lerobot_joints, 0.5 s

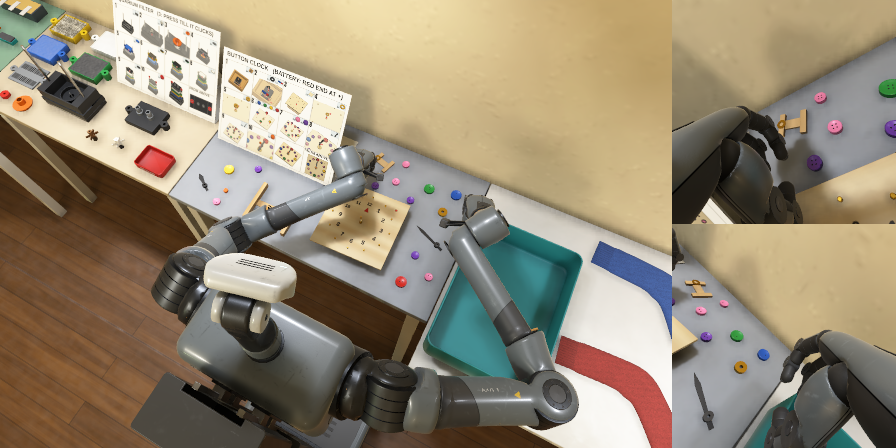R joints 40 73 -46 119 54 -59 47, 594 -215 159, -1 4 -100, 98 21 0, 16, tips 18 23 107, 26 67 108, 6 44 74, -13 40 66. L joints 35 22 -36 92 15 -83 56, 644 101 71, -7 -9 -99, -98 -19 9, 13, tips 18 -25 107, 26 -65 108, 6 -44 74, -13 -40 66. Torso joints 608. Base. Camera -41 -221 1283, 38 24 -89, 48 -88 -4
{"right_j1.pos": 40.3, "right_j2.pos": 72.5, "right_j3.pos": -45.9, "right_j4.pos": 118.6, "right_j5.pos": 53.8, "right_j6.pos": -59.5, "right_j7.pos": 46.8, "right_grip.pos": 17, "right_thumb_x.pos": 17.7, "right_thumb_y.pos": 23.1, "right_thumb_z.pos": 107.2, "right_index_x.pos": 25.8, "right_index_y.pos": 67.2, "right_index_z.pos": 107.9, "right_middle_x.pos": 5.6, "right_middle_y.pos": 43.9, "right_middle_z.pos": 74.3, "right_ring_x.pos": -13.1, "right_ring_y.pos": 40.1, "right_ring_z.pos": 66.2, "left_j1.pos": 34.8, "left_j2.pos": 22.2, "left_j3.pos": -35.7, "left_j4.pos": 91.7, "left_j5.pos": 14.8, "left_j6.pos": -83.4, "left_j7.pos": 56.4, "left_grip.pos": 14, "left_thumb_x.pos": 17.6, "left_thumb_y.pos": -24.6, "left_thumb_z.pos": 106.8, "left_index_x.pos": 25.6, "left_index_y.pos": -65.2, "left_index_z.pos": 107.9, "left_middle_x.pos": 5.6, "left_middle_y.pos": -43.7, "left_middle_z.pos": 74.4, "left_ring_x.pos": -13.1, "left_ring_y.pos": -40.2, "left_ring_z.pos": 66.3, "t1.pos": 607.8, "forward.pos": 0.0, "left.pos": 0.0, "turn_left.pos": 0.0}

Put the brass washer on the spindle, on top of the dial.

{"right_j1.pos": 40.5, "right_j2.pos": 71.4, "right_j3.pos": -47.2, "right_j4.pos": 114.1, "right_j5.pos": 53.0, "right_j6.pos": -57.3, "right_j7.pos": 42.3, "right_grip.pos": 19, "right_thumb_x.pos": 16.7, "right_thumb_y.pos": 22.3, "right_thumb_z.pos": 107.2, "right_index_x.pos": 26.0, "right_index_y.pos": 69.6, "right_index_z.pos": 108.4, "right_middle_x.pos": 5.6, "right_middle_y.pos": 43.8, "right_middle_z.pos": 75.5, "right_ring_x.pos": -13.1, "right_ring_y.pos": 40.1, "right_ring_z.pos": 67.4, "left_j1.pos": 50.9, "left_j2.pos": 17.9, "left_j3.pos": -40.0, "left_j4.pos": 56.8, "left_j5.pos": 20.9, "left_j6.pos": -60.8, "left_j7.pos": 44.5, "left_grip.pos": 15, "left_thumb_x.pos": 17.5, "left_thumb_y.pos": -24.5, "left_thumb_z.pos": 107.3, "left_index_x.pos": 25.7, "left_index_y.pos": -68.2, "left_index_z.pos": 108.9, "left_middle_x.pos": 5.6, "left_middle_y.pos": -43.7, "left_middle_z.pos": 75.4, "left_ring_x.pos": -13.1, "left_ring_y.pos": -40.2, "left_ring_z.pos": 67.3, "t1.pos": 608.5, "forward.pos": 0.1, "left.pos": 0.0, "turn_left.pos": 0.0}
